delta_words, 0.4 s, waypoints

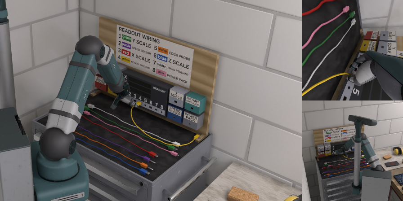R -12 1047 1861, 66 71 24, -48 16 87, 0, tips 13 35 124, 21 47 119, 5 40 64. Base. Camera 1118, 3 48 88, 100 -6 0

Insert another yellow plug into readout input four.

R left 2 near 1 tipaway 0 open 14t508473501i498489494m500500501 B500500500
